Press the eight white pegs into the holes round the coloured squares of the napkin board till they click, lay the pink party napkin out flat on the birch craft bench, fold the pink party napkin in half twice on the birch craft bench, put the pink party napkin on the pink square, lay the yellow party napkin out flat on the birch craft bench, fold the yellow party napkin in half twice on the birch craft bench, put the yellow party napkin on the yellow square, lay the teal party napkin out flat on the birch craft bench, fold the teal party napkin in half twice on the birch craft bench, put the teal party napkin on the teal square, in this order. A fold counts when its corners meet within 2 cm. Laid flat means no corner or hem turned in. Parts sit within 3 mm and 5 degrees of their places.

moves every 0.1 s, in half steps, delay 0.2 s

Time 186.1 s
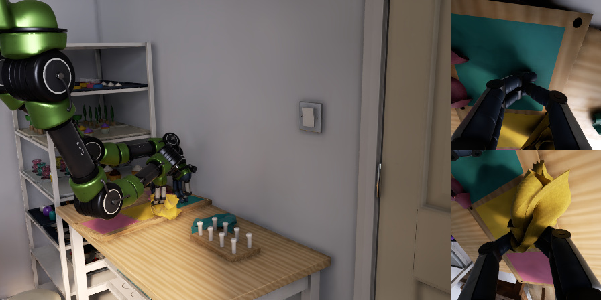C512 R432633650483595525545530416000t500491647i512503644m488502645e410596545 L454644682501600500573500431000t500491637i512508639m488507639e375580639

R482496497
hold
R482498498
R482496498
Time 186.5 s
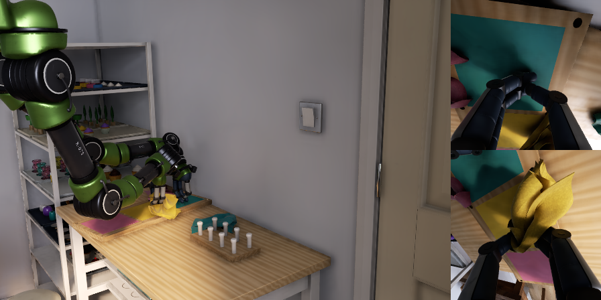C512 R432633650483595525545530416000t500491647i512503644m488502645e410596545 L454644682501600500573500431000t500491637i512508639m488507639e375580639

L495534495
R482496498
R482496498
R480494496 Li500511495
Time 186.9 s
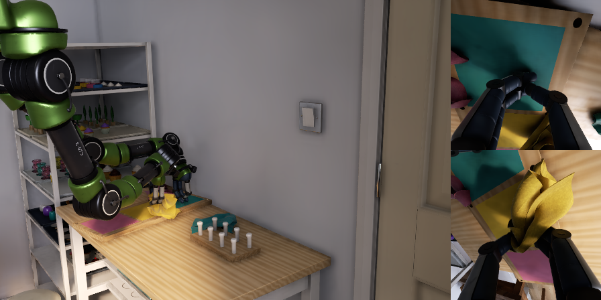C512 R431633649483595525545530416000t500491647i512503644m488502645e410596544 L454644682501600500573500431000t500491637i512508639m488507639e375580639

R480494496
R478494496
hold
R478494498
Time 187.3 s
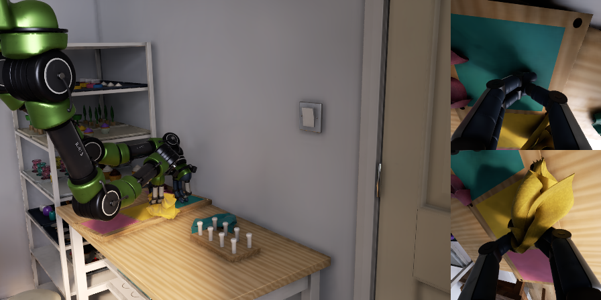C512 R430632649484595525545530416000t500491647i512503644m488503645e409596544 L454644682501600500573500431000t500491637i512508639m488507639e375580639

R478494498
R476494497
hold
R480496496
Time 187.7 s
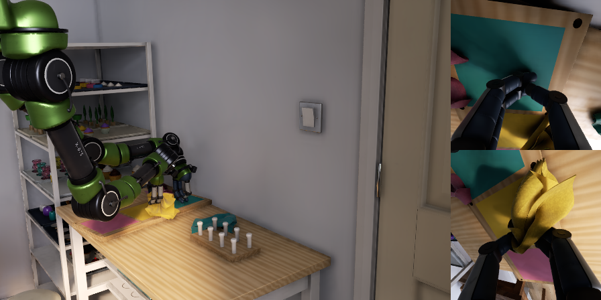C512 R429632649484595525545530416000t500491647i512503644m488503646e409596544 L454644682500600500573500431000t500491636i512508638m488508638e375580639

R482496497
R482496497 L496534497
R482496497
R482496497
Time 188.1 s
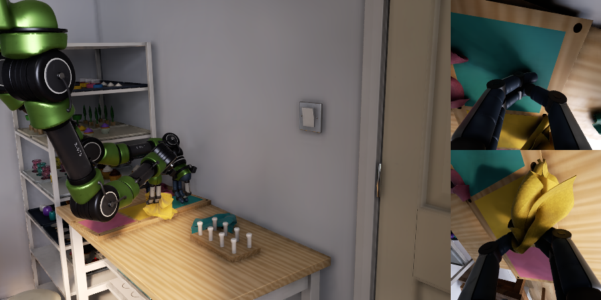C512 R428632649483595525545530416000t500491647i512503644m488503646e408597543 L454644682501600500573500431000t500490636i512509638m488509638e375580639

R484496497
R482496497
hold
R484496497
